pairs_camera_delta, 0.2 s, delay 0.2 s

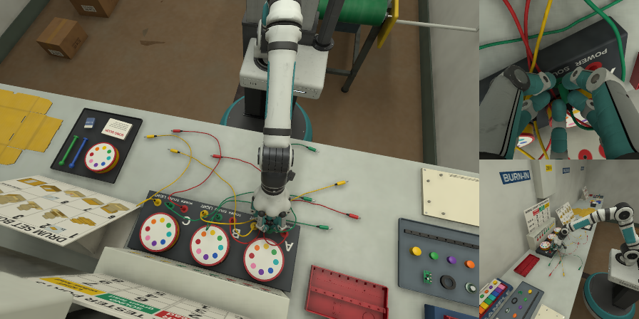R 89 186 734, 3 76 65, -5 65 -76, 21, tips 0 -20 146, 18 -6 146, 11 15 146, -11 15 146, -18 -6 147. Base. Camera 819, -6 -39 -92

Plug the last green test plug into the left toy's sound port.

position x=-2 y=+7 z=-8 rotation rx=+7.0 ry=+0.9 rz=+0.2 grip=+10 thumb thumb_x=+0 thumb_y=-6 thumb_z=+0 index index_x=+6 index_y=-2 index_z=+0 middle middle_x=-7 middle_y=+8 middle_z=-5 ring ring_x=+9 ring_y=+8 ring_z=-5 little little_x=-6 little_y=-2 little_z=+0 | base forward=+0 left=+0 turn_left=+0.0
